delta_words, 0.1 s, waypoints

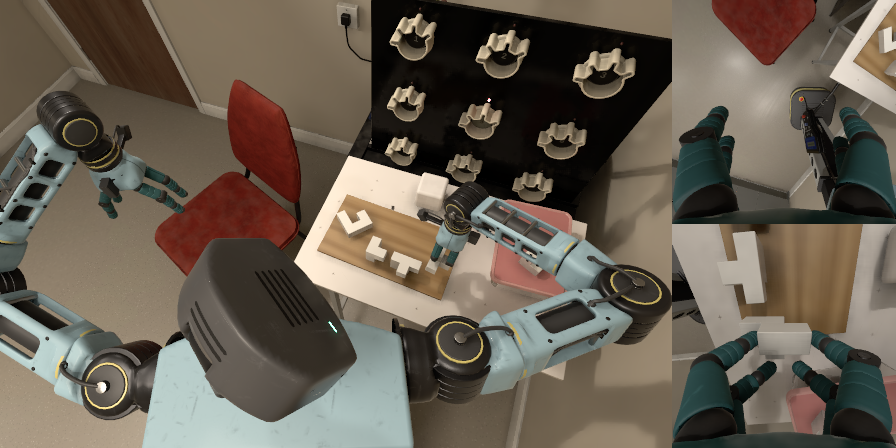R 205 897 419, -1 100 0, 49 0 87, 47, tips 19 -31 131, 19 32 131, -19 17 128, -19 -16 128. L -419 609 409, 0 100 0, 100 0 4, 112, tips 19 66 131, 19 -66 131, -19 -66 131, -19 66 131. Base. Camera 1020, -7 87 49, 100 8 0

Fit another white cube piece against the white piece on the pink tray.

R right 2 up 20 cw 1 tipright 1 close 15t500504500i500493499m500509502r500490502 L right 0 tipaway 0 B500500500
